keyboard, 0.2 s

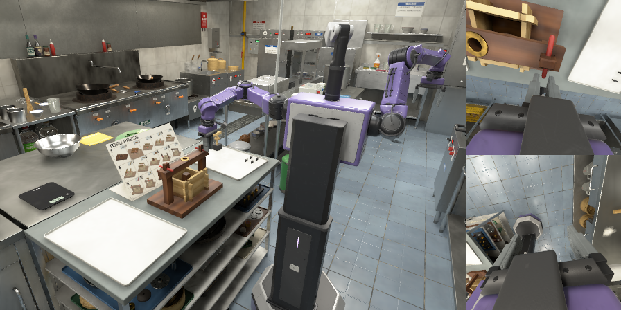R 989 347 1451, 0 100 0, 86 0 -52, 94. L -114 576 1342, -1 100 0, 52 1 85, 18. Base. Camera 805, 1 42 91, 100 -2 0

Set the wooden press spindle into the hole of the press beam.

L> d7 r14 w4 q1 z18
